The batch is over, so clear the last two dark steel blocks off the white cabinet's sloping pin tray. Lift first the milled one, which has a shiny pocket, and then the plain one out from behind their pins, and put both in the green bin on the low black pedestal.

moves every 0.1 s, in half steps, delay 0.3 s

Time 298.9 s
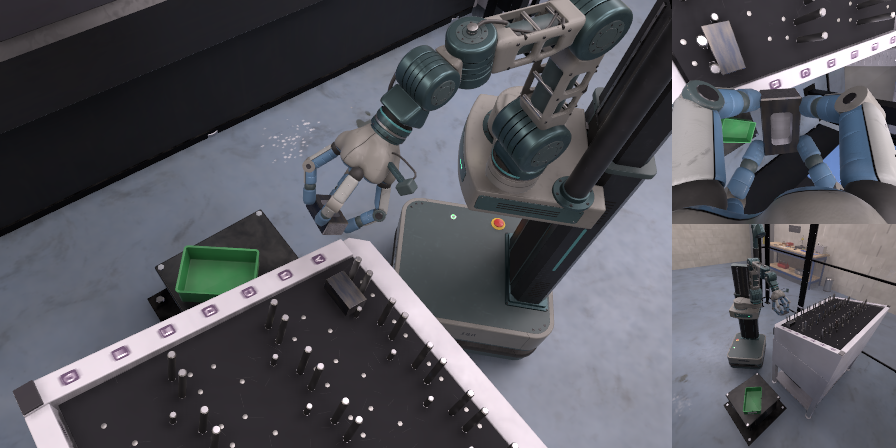C558 R511695379448578465419466547057t500457656i533500656m500533656r457500657e611639431

R440552581499514502500i479499491r523499493
R445564577501514503500i479499492r523499493
R448570573502514501500i479499492m500479492r523499493
R454576568502512501500i479499492r523499493
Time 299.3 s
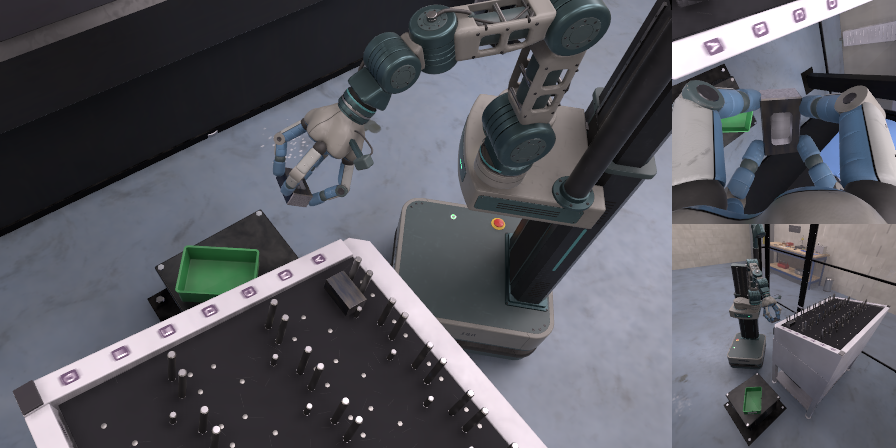C558 R497702397443576470424465555057t500457656i533500656m500533656r457500657e603639433

R457582563500512500500i479499492r523498493
R459586559500514500500i479498491r523498493
R457588558503514499500i479498491r523498493
R458588556502512501500i479498491r523498493
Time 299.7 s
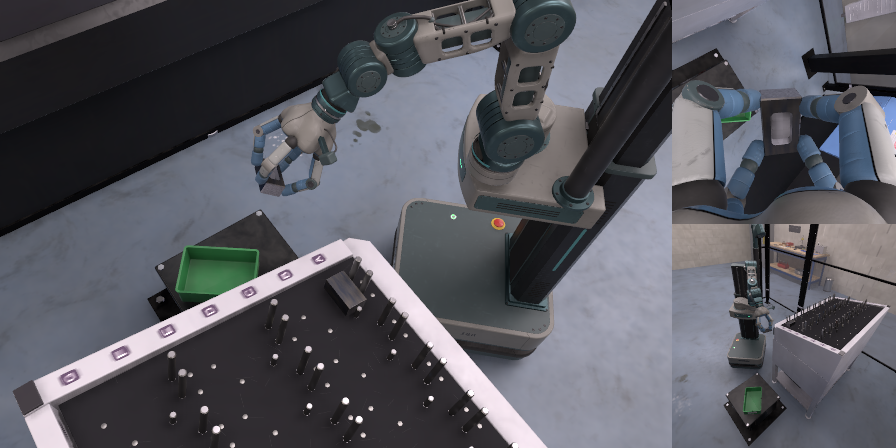C558 R486717412440576475430464562057t500457656i533500656m500533656r457500657e591640435

R460586555502512501500i479498491r523498493
R460586558502512501500i479498491r523498493e421538518
R460586555503512499500i479498491r523498493e421544518
R461586553501512498500i479498491r523498493e424548522
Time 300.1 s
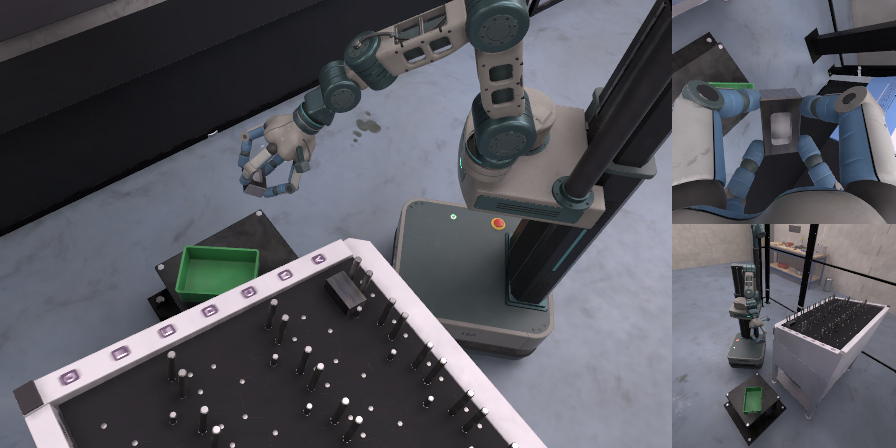C558 R476736425438576482436464568057t500457656i533500657m500533657r457500657e575644438

R462580551500512500500i479498491r523498493
R470564542502510501500i479498491r523498493
R479546532502508501500i479498491r523498493
R489522514i479498491r523498493
